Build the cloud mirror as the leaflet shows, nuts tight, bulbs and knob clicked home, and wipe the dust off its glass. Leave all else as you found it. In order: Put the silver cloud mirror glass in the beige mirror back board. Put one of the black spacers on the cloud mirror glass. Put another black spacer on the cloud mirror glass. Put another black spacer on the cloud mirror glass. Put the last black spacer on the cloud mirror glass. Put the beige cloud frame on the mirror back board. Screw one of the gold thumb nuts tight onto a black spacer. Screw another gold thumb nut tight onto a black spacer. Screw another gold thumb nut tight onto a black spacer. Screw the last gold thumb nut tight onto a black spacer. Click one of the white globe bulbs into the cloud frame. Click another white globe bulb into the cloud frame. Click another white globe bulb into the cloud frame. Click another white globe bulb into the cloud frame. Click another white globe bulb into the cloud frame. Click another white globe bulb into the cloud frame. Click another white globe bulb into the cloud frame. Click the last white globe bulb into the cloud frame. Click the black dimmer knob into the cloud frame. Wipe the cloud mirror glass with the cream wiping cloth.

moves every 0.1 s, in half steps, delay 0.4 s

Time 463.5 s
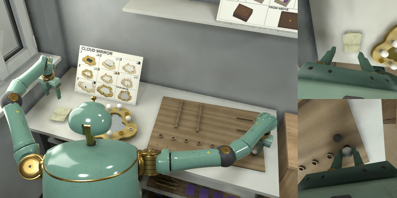C540 R642786482500600499589500455030e585739437 L371761557501600500591499460070e352710487

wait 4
R498496498
R498490500
R500484500
R500480498
R500472498
R500462498
R500454498
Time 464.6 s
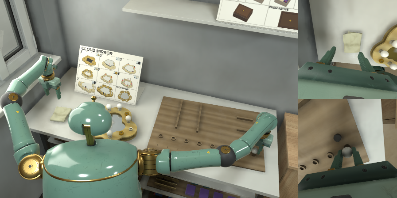C540 R642785482500600499589500455030e585738437 L371761557501600500591499460070e352710487

R496448500
R474452506e493470486
R447460514
R421476515
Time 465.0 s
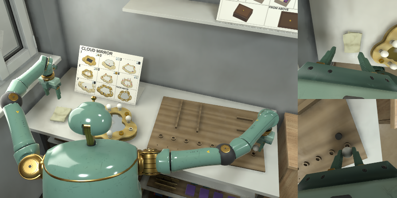C540 R642779481500600500589500455030e585737438 L371761557501600500591499460070e352710487

R405494517502500502500
R399502517
R397502521
R397500521
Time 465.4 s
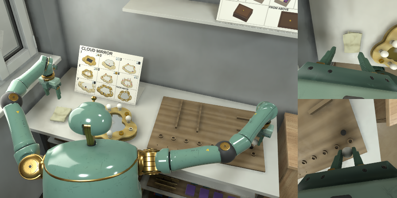C540 R636769483501600499589499455030e584731436 L371761557501600500591499460070e352711487

R397500521e501514488
R397500521
R397500521
R397500519
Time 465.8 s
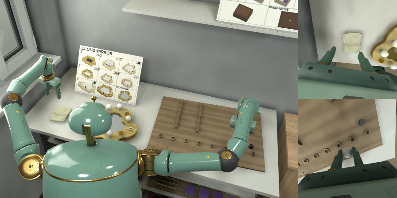C540 R615768488501600500589499455030e583731425 L371761557501600500591499460070e352711487

R397500519e506520522
R399500521
R399500523
R399500521
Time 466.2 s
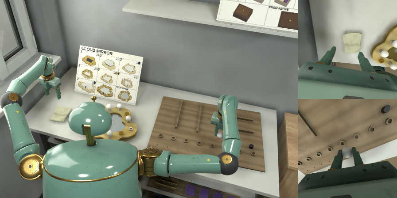C540 R590768493501600500589499455030e583734424 L371761557501600500591499460070e352711487

R399500521
R397500521
R399502521
R397502521e487544603
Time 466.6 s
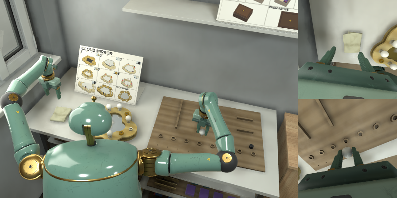C540 R571768497501600500589499455030e585737430 L371761557501600500591499460070e352711487

R397500521e477522600
R399496521
R401500523e464500593
R399502523e458492589
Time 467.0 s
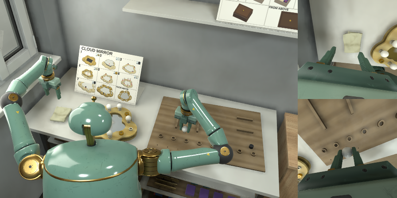C540 R550768502501600500589499455030e585745447 L371761557501600500592499460070e352711487

R399500521e450490588
R399498519e444488582
R399500519e439484578
R399502521e435480573
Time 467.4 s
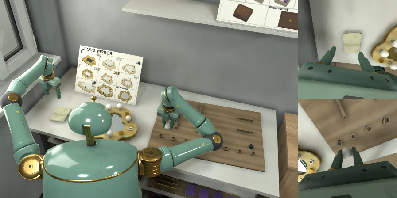C540 R528768507501600500589499455030e578748469 L371761557501600500592499460070e352711487

R399502521e430476565
R405498521
R419500518
R445510514
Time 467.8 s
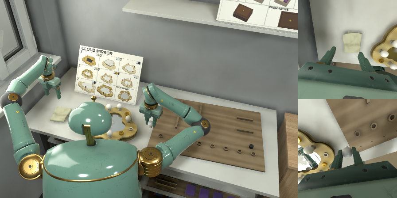C540 R506768511501600500589499455030e566744487 L371760557501600500592499460070e352711487

R468516506
R486512501
R496508498
hold
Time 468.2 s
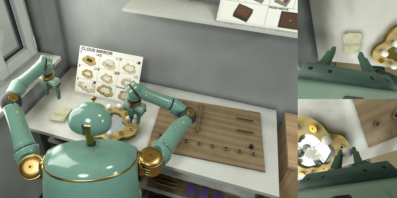C540 R484769516501600500589499455030e549741502 L371761557501600500591499460070e352711487

hold
hold
hold
hold
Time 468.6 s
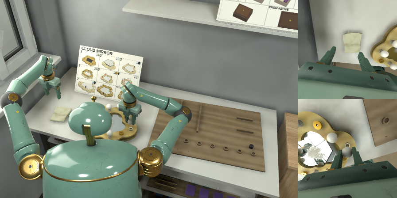C540 R482772517500600500589500455030e547742503 L371761557501600500591499460070e352711487

R500504498
R500508496
R500514496
R500516496
R500516498
R500512498
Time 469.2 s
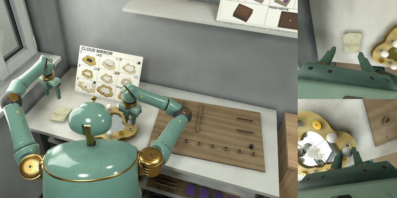C540 R482773517500600500589500455030e548743503 L371761557501600500591499460070e352711487

R500510498
R502508498
R502508500
R500506500
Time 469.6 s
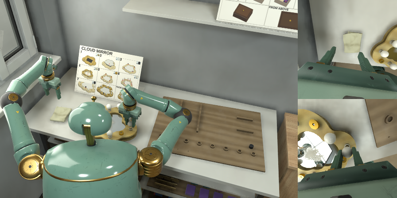C540 R482776517500600500589500455030e548745503 L371761557501600500591499460070e352711487

R500504498
hold
hold
R500502498
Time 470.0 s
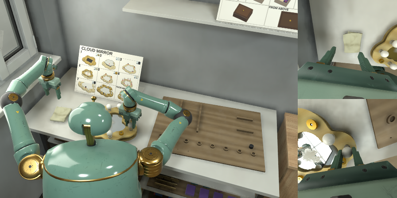C540 R482778517500600500589500455030e548747502 L371761557501600500591499460070e352711487

R500506498
R500508498
R500508498
R500508498
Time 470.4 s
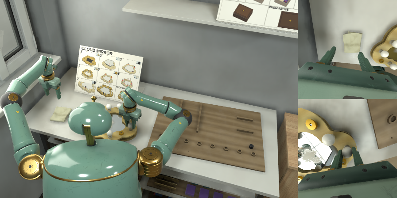C540 R482779517500600500589500455030e548747502 L371761557501600500591499460070e352711487

R500510498
hold
hold
hold
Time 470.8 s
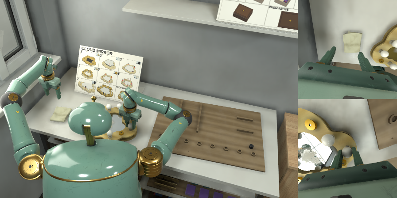C540 R482779517500600500589500455030e548748502 L371761557501600500591499460070e352711487

R500506498
R500500498
R500498498
R500496498
R500494498
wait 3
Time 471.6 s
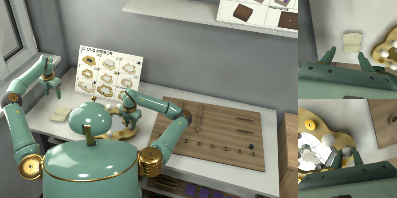C540 R482779517500600500589500455030e548748502 L371761557501600500591499460070e352711487

hold
R500498498500500500514
R500498498500500500513
R500500498
R500500498
R500492498
R500482498
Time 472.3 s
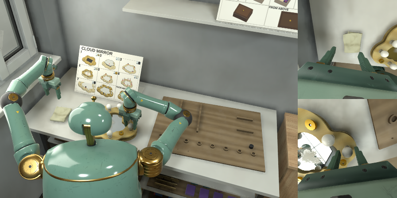C540 R482779517500600500589500455044e548748502 L371761557501600500591499460070e352711487

R500474498
R500466498
R504460498
R514460497
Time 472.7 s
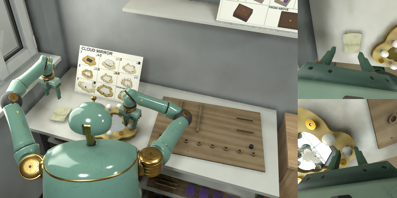C540 R482778517500600500589500455043e548747502 L371761557501600500591499460070e352711487

R550474493
R583490488500500500503
R599500485
R601504483500500500496
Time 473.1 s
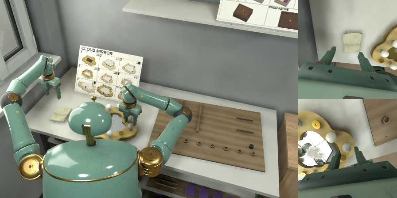C540 R482771516500600500589500455043e548742502 L371761557501600500591499460070e352711487

R601504483
R603504481500500498495
R603502483
R603502485
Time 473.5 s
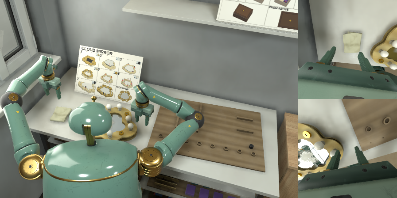C540 R500769514500600500589500455046e561740492 L372761557501600500591499460070e352711487

R603502485
R603504485
R603504485
R603504485
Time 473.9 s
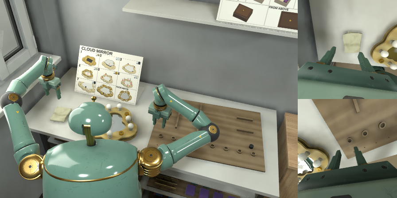C540 R525770510500600500589500455041e578741468 L371761557501600500591499460070e352711487

R603504485
R603504485
R603502485
R603502485
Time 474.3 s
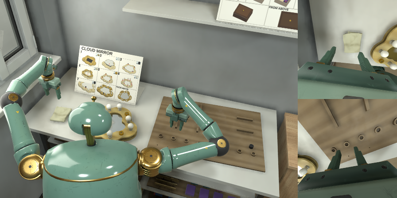C540 R547771507500600500589500455041e584744451 L371761557501600500591499460070e352711487

R603502485
R603502485500500498503e500488468 Le500500498
R603502485
R603502485e499476480
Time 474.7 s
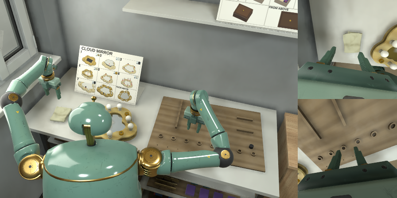C540 R570771504500600500589501455041e586746439 L371761557501600500591499460070e352711487

R603502485500500498500
R603502485500500498503e498472496
R603504487500500498503
R605504487500500498495e497480516
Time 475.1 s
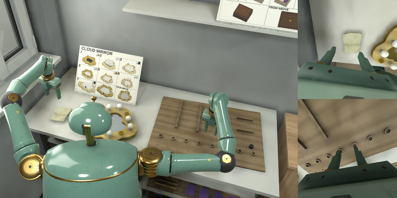C540 R589772501499600500589501455041e586745434 L371761557501600500591499460070e352711487

R603502485
R597502485e497494540
R572502491
R546502495
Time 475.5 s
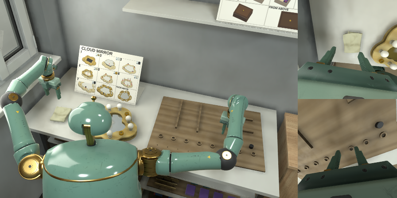C540 R612773498499600500589501455044e585739433 L371761557501600500592499460070e352710487

R534502496
R534504494
R534504494
R532502494
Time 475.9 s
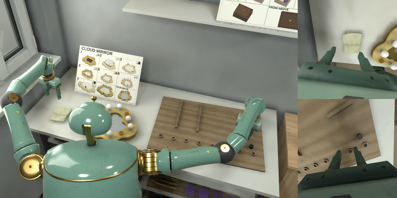C540 R629773495499600500589501455039e585738441 L371761557501600500592499460070e352711487

R530510496
R532530496
R528546498
R516546499
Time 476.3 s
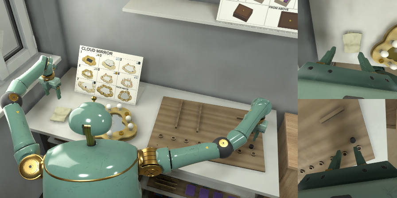C540 R636774494499600500589500455039e584736447 L372761557501600500591499460070e352711487

R506540498
R502532498
R500526498
R500520500
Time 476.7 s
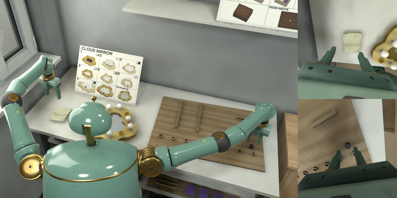C540 R642781493500600499589500455039e582735453 L371761557501600500592499460070e352711487

R502514500
R502508498
R500504498
hold
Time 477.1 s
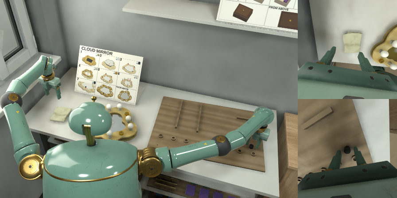C540 R642788493500600500589500455039e583739452 L371761557501600500591499460070e352711487

hold
hold
R500498500500500500492
R498498500500500500487
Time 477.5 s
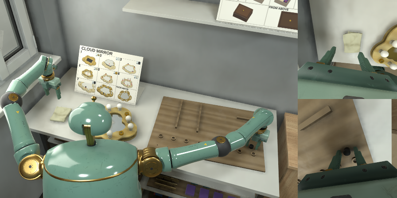C540 R642790493500600500589500455039e584740451 L371761557501600500591499460070e352711487

hold
hold
hold
R500498500500500500489
hold
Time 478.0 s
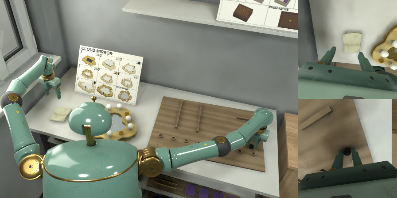C540 R642790493500600500589500455026e584740451 L371761557501600500591499460070e352711487

hold
R500500498
hold
hold
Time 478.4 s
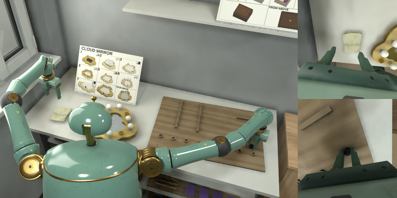C540 R642790494500600499589500455021e584740452 L371761557501600500591499460070e352711487

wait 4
R500494498
R500490498
R500484500
R500478500
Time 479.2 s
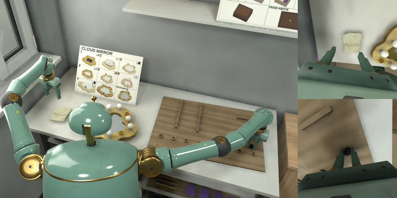C540 R642790493500600499589500455021e584740451 L371761557501600500591499460070e352711487

R498470498
R498462498
R500454498
R498446498
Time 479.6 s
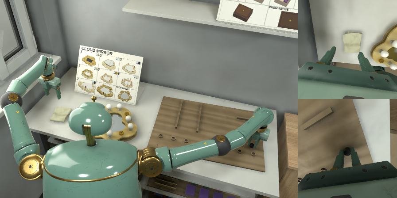C540 R642787494500600500589500455021e583739452 L371761557501600500591499460070e352711487

R488436501
R474434500
R464456498
R458482499500498500500e516524445
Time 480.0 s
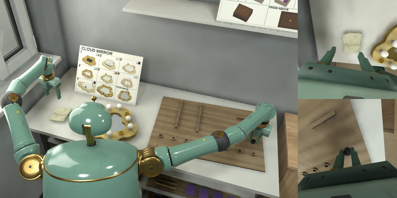C540 R642779493500600500589500455021e582734454 L371761557501600500591499460070e352711487

R454496503
R450498505e509522461
R442498504
R434500503500498502500e501496454
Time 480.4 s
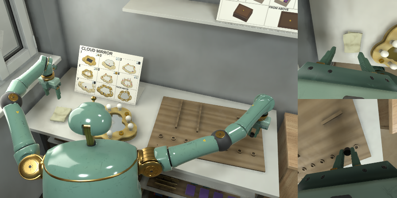C540 R636767494501600500589499455021e582729450 L371761557501600500591499460070e352711487

R428502501
R416502502
R404500505
R398502507500498502500
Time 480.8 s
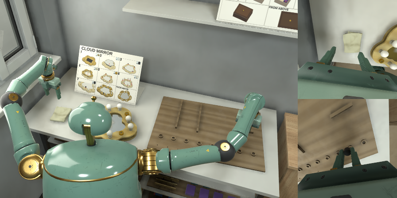C540 R625767495501600500590499456021e584734440 L371761557501600500592499460070e352710487

R396500507
R394500507
R396500507498498502500e504516504
R396500507
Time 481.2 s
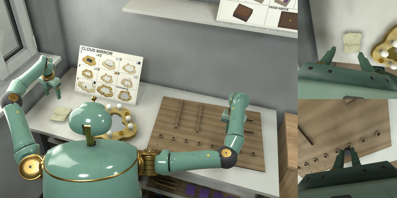C540 R607767496501600500590499456021e584733431 L371760557501600500592499460070e352711487

R396500509500498502500
R394500507
R394500507500498502500
R394500505
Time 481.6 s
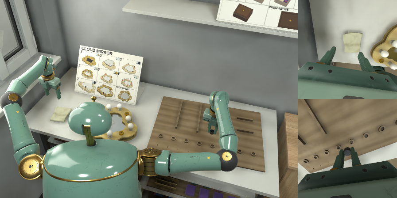C540 R584767498501600500591499458021e584735429 L371760557501600500592499460070e352710487

R394502505500498502500
R394502507
R396502507e487542597
R396500507500498502500
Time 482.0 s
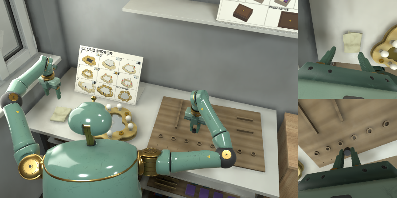C540 R562767500501600500591499459021e585738435 L371761557501600500592499460070e352710487

R394496507
R392498507498498502500e463498597
R394498507
R396498507500498502500e446492594
